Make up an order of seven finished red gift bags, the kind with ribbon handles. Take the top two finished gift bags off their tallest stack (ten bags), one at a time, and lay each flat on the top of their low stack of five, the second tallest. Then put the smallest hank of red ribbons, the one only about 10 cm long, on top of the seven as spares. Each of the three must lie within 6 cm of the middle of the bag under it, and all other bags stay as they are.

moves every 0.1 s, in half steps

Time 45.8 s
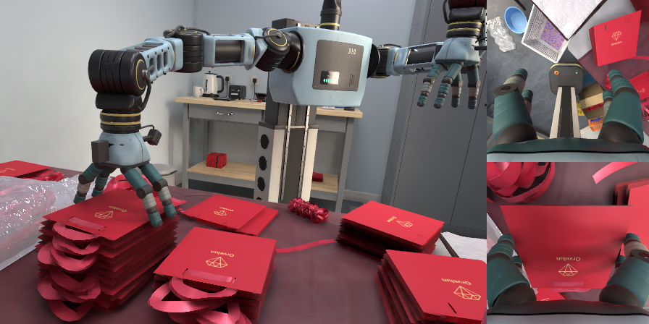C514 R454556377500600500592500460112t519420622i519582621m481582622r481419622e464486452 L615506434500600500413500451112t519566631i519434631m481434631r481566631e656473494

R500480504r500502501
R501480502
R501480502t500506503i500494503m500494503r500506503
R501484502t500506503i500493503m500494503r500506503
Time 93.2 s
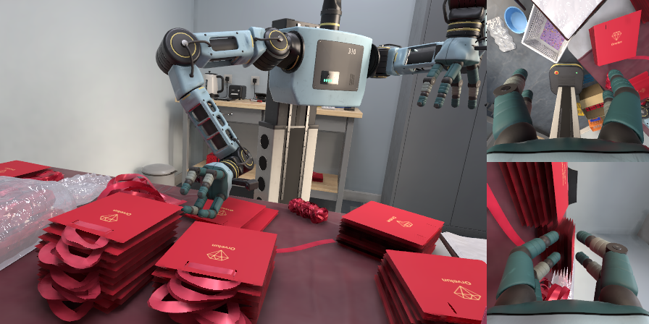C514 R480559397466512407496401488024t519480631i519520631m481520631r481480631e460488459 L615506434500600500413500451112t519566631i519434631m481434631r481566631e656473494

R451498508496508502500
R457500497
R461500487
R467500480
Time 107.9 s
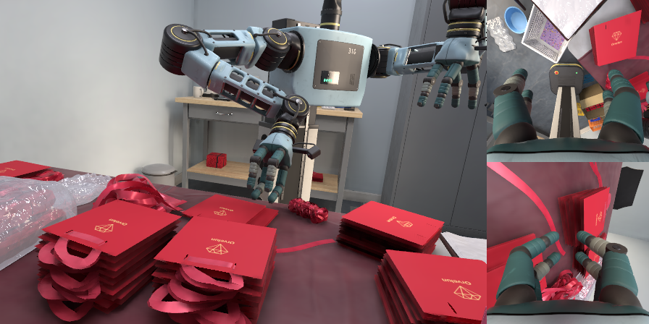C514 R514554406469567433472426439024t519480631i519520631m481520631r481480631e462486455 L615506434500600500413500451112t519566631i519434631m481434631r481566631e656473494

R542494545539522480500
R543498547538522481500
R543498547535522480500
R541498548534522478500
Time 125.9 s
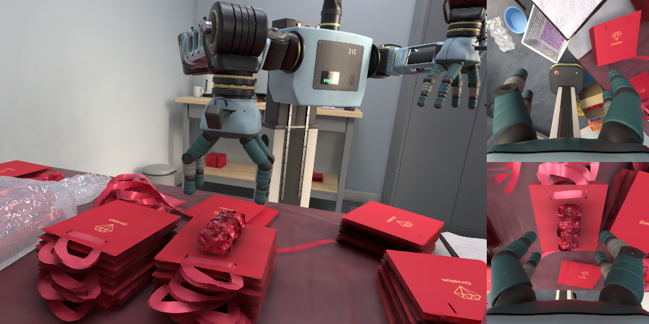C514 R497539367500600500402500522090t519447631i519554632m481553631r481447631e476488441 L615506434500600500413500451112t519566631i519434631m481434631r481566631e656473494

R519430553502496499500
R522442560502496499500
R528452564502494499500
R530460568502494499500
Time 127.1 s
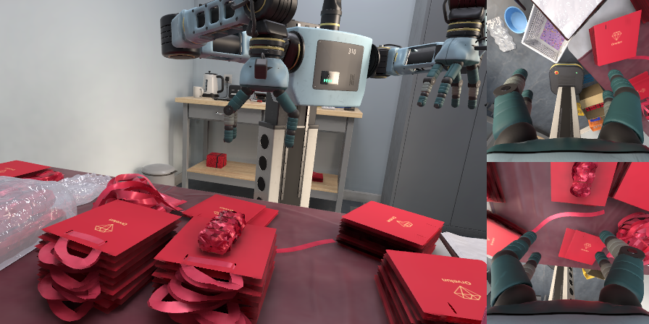C514 R510525395500600499401500512090t519447631i519554632m481553631r481447631e462479454 L615506434500600500413500451112t519566631i519434631m481434631r481566631e656473494

R506498515502498499500
R503498507
hold
hold
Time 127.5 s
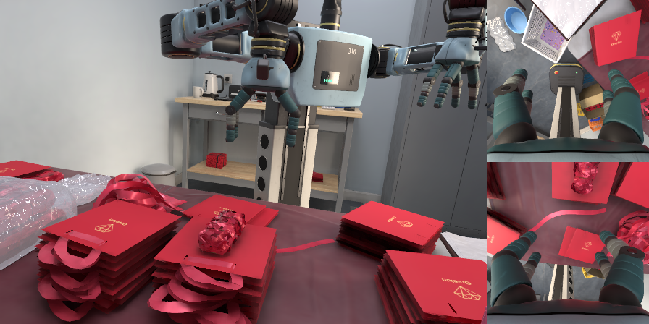C514 R510525396500600500401500512090t519447631i519554632m481553631r481447631e462479455 L615506434500600500413500451112t519566631i519434631m481434631r481566631e656473494

hold
hold
hold
hold
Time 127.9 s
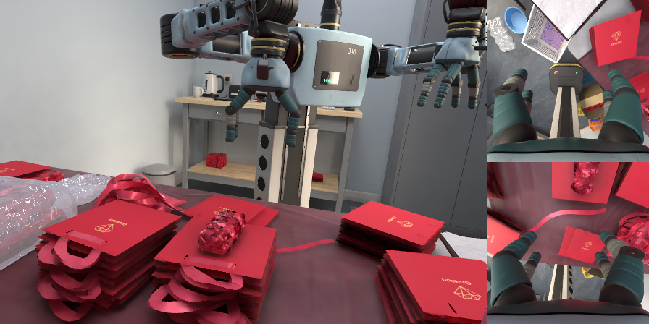C514 R510525396500600500401500512090t519447631i519554632m481553631r481447631e462479454 L615506434500600500413500451112t519566631i519434631m481434631r481566631e656473494

done
